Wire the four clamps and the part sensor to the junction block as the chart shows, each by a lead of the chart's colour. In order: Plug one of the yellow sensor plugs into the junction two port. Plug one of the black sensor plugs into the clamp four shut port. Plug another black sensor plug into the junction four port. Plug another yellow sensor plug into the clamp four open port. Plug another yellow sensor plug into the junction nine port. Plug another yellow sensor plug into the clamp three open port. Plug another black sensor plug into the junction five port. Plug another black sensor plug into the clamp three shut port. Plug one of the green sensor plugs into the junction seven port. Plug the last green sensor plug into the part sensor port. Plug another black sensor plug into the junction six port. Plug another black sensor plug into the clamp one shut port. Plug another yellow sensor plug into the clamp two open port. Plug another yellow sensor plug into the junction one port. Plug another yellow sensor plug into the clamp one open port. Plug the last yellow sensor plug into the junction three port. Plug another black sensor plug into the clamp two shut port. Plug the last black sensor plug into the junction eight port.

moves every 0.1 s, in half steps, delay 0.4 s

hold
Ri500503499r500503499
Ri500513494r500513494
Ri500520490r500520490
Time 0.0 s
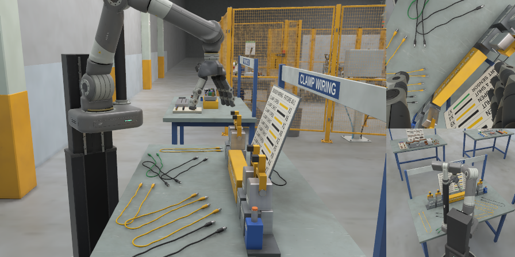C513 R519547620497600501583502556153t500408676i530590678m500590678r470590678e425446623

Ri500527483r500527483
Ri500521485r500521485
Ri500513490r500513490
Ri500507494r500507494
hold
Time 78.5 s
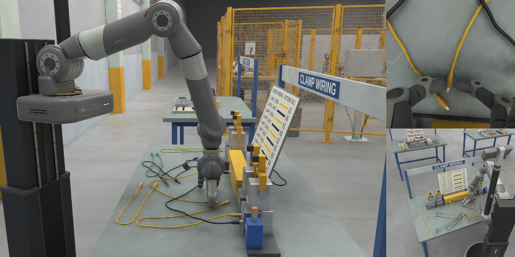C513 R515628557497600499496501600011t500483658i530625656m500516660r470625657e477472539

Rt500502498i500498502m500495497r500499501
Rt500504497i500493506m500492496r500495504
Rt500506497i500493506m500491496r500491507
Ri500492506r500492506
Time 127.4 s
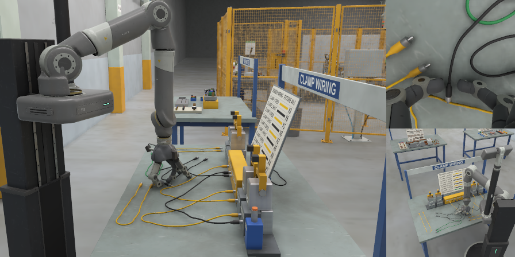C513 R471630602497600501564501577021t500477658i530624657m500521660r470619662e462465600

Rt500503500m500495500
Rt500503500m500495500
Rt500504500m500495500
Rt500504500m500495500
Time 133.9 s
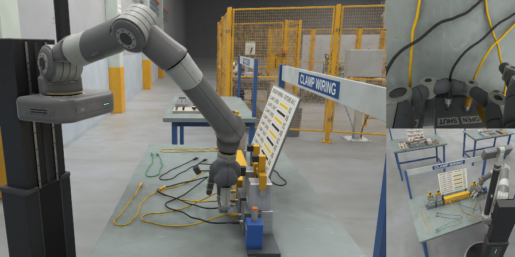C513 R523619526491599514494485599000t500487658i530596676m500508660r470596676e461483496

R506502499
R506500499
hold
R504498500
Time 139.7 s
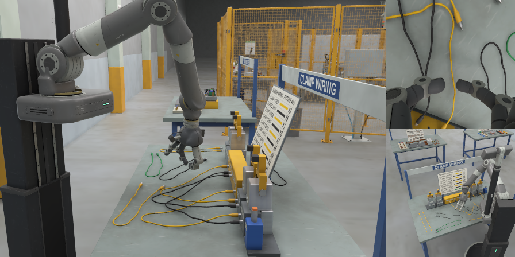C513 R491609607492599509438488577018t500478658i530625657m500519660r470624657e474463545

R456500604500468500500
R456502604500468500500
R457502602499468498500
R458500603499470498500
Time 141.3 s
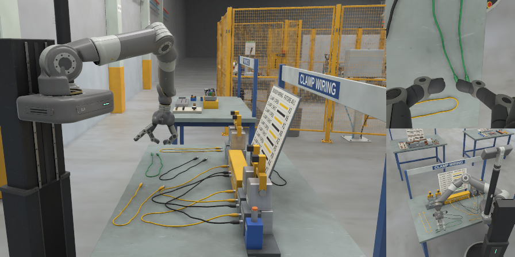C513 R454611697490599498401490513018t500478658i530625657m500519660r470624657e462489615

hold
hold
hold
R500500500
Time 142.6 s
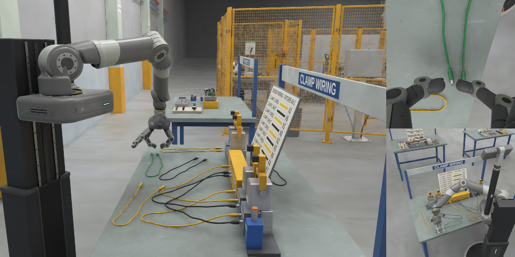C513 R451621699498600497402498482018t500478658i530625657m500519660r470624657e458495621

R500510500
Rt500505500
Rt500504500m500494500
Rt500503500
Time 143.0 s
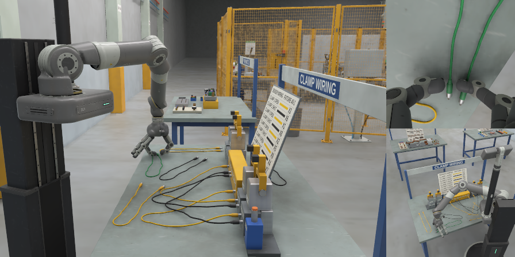C513 R451629697502600497405501470018t500479658i530625657m500519660r470624657e457500623

Rt500504500m500494500
Rt500504500m500494500
Rt500500499m500498499
Rt500502498i500498502m500495497r500499501
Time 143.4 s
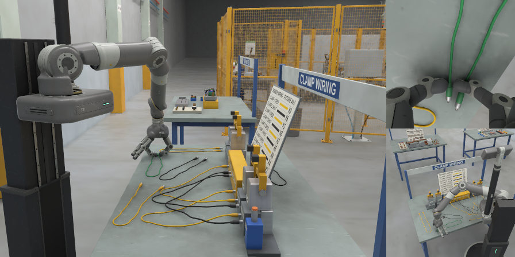C513 R450630697502600498405501470006t500484658i530625657m500513661r470624657e457500623

R502502499t500503498i500493506m500493496r500494505
R502498499i500493506r500493506
R502496499i500492506r500492506
Ri500493505r500492506
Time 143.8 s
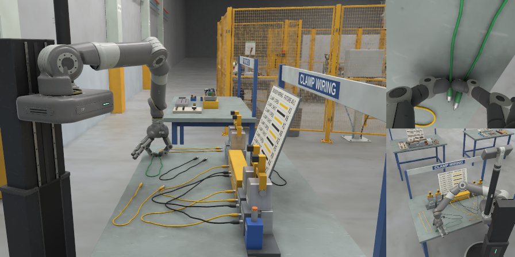C513 R450630697502600498405501470003t500486658i530624657m500512661r470624657e457500623

R500488500i500493505r500493505
R502470499t500504498i500492505m500494497r500492505
R510448493i500492505r500492505
R523430483t500505497i500492505m500493496r500492505
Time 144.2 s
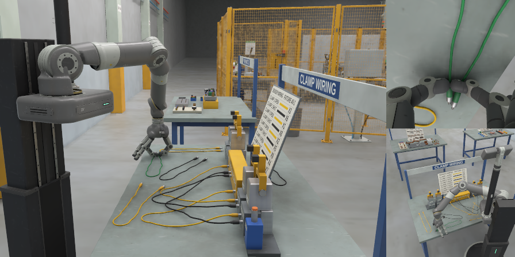C513 R451629697502600498405501470000t500486658i530616664m500509660r470616664e457499622

R539426474500504500500i500492505r500492505e525444457
R548436466499512503500i500492504r500492504e529454450
R560440458499520503500e528456449
R570438455499528503500i500496502r500496502e526454445
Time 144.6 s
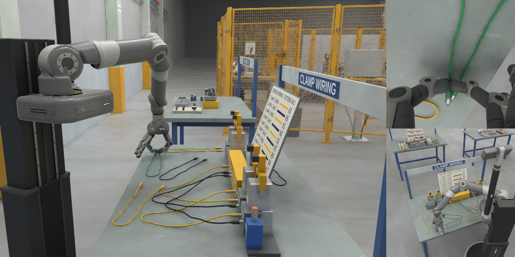C513 R452621697502600498405501470000t500487658i530607670m500509660r470607670e459491619

R571438447499534503500i500497501r500497501e527458441
R570442439498538505500
R567450429498540505500
R563458420500544504500
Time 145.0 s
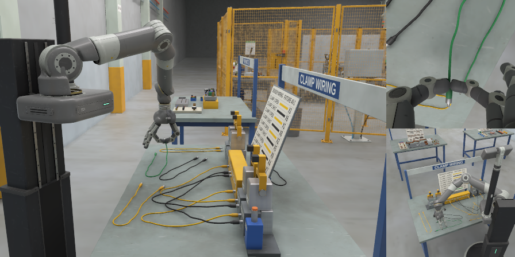C513 R464606689501600498402501481000t500487658i530598675m500509660r470598675e465480607

R556468413500546504500
R553476405501548506500
R549484402501550506500
R546490399501552506500
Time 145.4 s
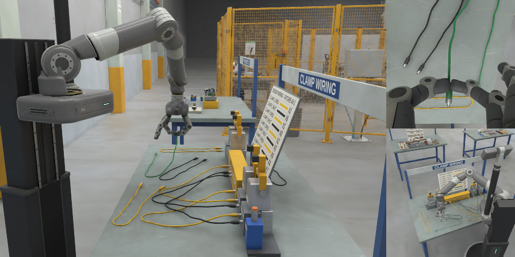C513 R479594675497600498401498511000t500487658i530595676m500509660r470595676e470470592

R540496397502552504500
R538500396502550504500
R536506397502550506500
R535514395504550505500
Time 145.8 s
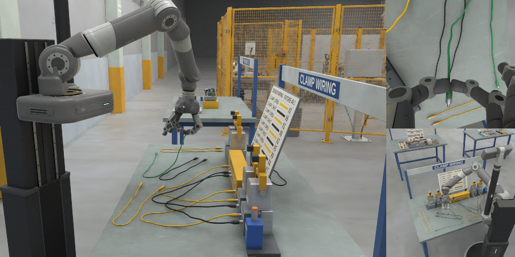C513 R491589654493600501412494547000t500487658i530595676m500509660r470595676e472463574

R533520394503548503500
R530526398503546503500e499500428
R529536400503542503500
R527544401503540501500
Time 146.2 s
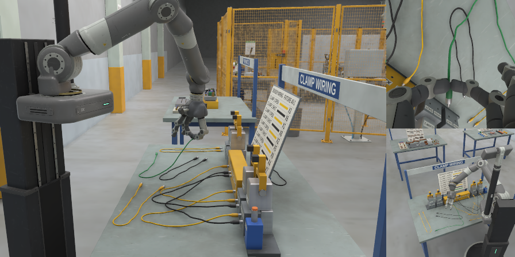C513 R500590632492599506438490578000t500487658i530595676m500509660r470595676e471458557

R521550404503538501500
R520552406503534501500
R519550413502526499500
R518544425502518499500
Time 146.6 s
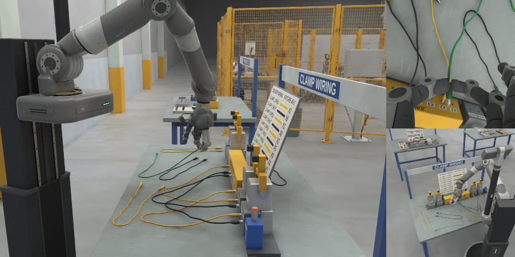C513 R507597609493599512468486594000t500487658i530595676m500509660r470595676e471459542

R521542434502512499500
R534544437
R540540452
R539532474
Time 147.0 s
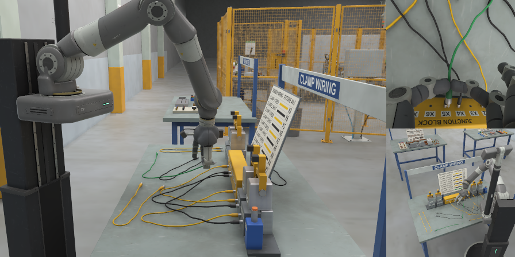C513 R512608589496599515491484598000t500487658i530595676m500509660r470595676e472465532

R527520493
R513508499
hold
hold
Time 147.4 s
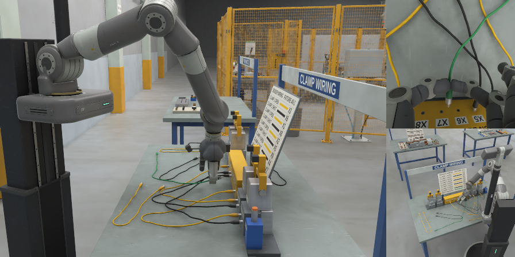C513 R519617577496599516495483598000t500487658i530595676m500509660r470595676e474475525

hold
hold
Rt500506497i500501500m500491495r500501500
R504502498t500509495i500503499m500485491r500503499
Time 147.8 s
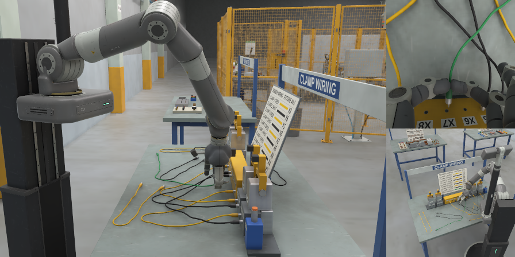C513 R522619577496599516495484599000t500487658i530595676m500509660r470595676e475476525

R508504499t500512493i500502499m500481488r500502499
R509504500i500499500m500480487r500499500
R509504500502500499500t500512492i500498501r500498501
R509502500t500513492m500480487
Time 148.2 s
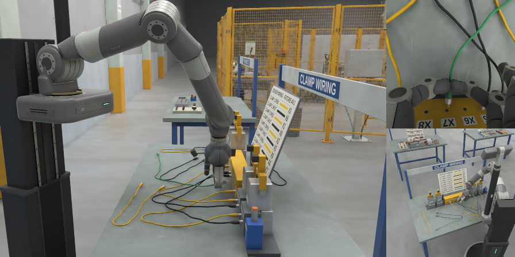C513 R522619576496599516494484599000t500487658i530597675m500509660r470597675e475476525

R509502500
R509502500
R507502501
R506500499
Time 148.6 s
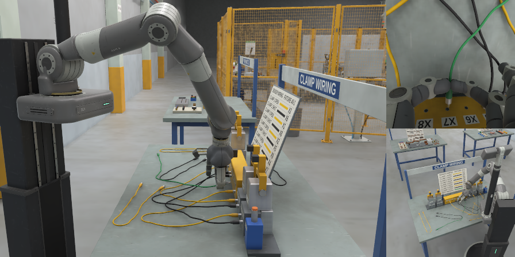C513 R524620576497599517494483598000t500488658i530596676m500509660r470596676e475478524

R506500499
R506500499
R504500500
R504496500
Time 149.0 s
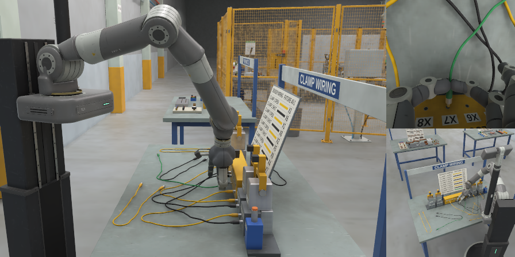C513 R526620577497599517494483598000t500488658i530595676m500509660r470596676e476480525

R503492501501500497500
R502488499500500496500
R502486499500498496500
R503486501500498496500
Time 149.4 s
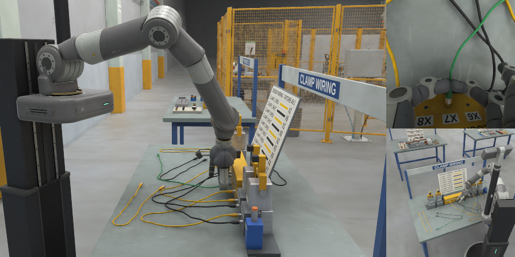C513 R527620577497599517495483598000t500488658i530595676m500508660r470596676e476480525

R504488500500500496500
R506492499500500496500t500514491i500499500m500479486r500499500
R511492500
R515494500
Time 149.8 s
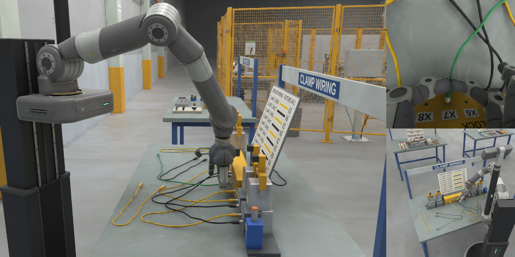C513 R526618577499599517494483598000t500487659i530595676m500508660r470596676e475478524

R517494499
R519494498
R521494498
R517494499
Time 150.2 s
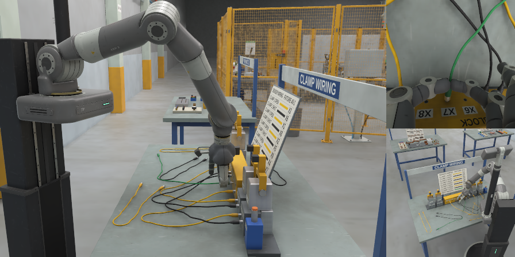C513 R527618577500599517494483598000t500487659i530594676m500508661r470594676e475477525

R515494500
R513494499
R508496499
R504496498
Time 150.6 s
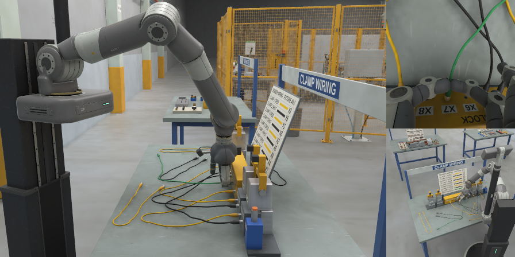C513 R528618577499599517493483598000t500487659i530594676m500508661r470594676e475478524

R500496500
hold
R500496500
hold
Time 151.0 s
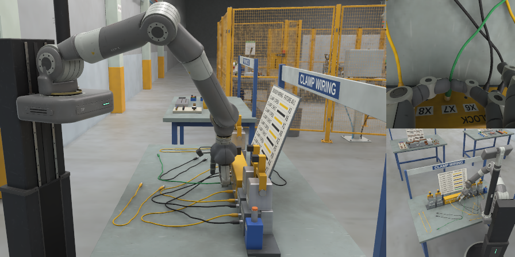C513 R528618577500599517493483598000t500487659i530594676m500508661r470594676e475477525

hold
R500500500500500500500
hold
hold
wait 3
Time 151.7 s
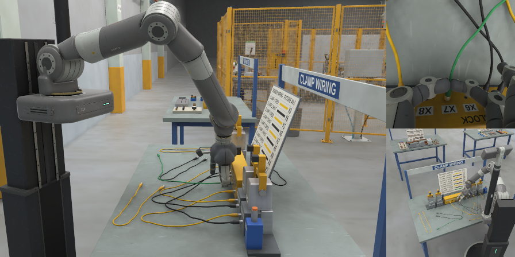C513 R528618577500599517493483598000t500487659i530594676m500508661r470594676e475477525

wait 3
R498496501t500510492i500507497m500484489r500507497
Rt500502496i500516491m500496495r500516491
Rt500495499i500522487m500506499r500522487
R499496498t500494500i500517489m500508500r500517489
R497494499t500495500i500512491m500509501r500513491
R485478506i500509493m500504501r500509493
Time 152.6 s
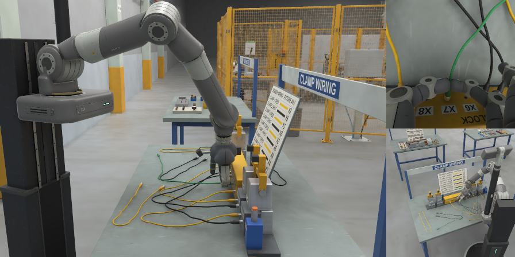C513 R528618577500599517493483598000t500487659i530601673m500508660r470602673e475477525

R473462518t500499499m500501500r500506495
R462462538i500504497
R455474557500498500500t500497500m500503500
R453486573498488501500
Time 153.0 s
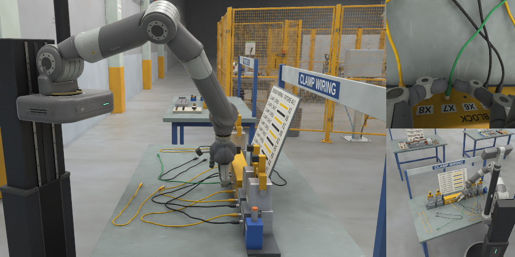C513 R527615577500598517493483598012t500481658i530621660m500517660r470622659e474475525

R451494582496476502500
R447498588496468502500
R446498591496462500500
R443500595496456500500
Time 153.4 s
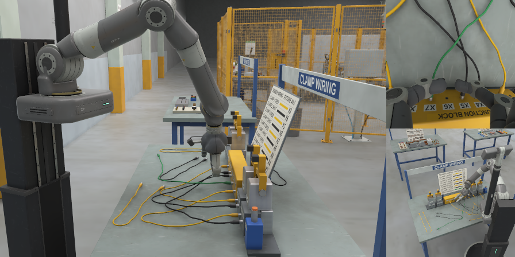C513 R517609589500599517489483598016t500480658i530625657m500518660r470624657e473466533

R444500596496452500500
R445500594495450498500
R445500594495448498500
R441500595495446498500
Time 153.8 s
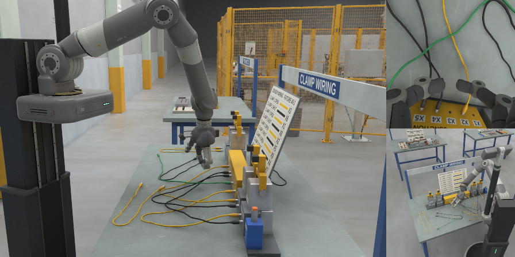C513 R505609610496599513462486591018t500479658i530625657m500519660r470625657e475465548

R441502595495446498500
R443502595496446495500
R443500595496444495500
R443498595496446495500
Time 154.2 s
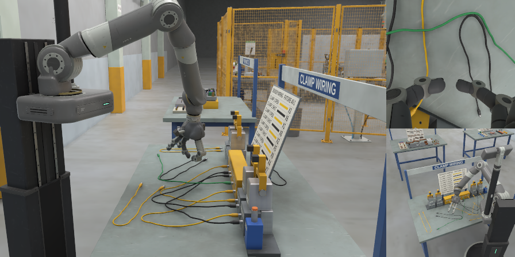C513 R492609631493600506429491569018t500479658i530625657m500519660r470625657e476467565

R441500595498448494500
R443500595499450494500
R442500593498454494500
R442500593498458496500
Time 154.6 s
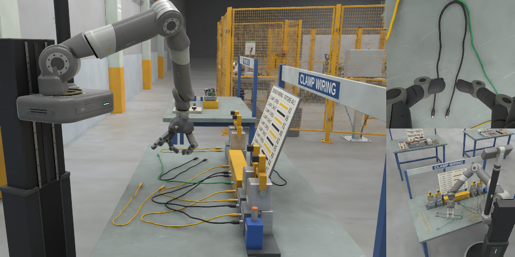C513 R479610651495600500406495534018t500479658i530625657m500519660r470625657e473471583

R445502594500462496500e472530567
R449504588500468496500
R451504582501476497500
R454504579501488497500
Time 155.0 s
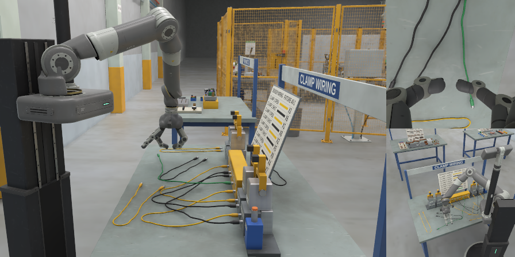C513 R466610672499600497400499498018t500479658i530625657m500519660r470625657e467475601

R455506572502496499500
R465512555
R478518536
R490512517
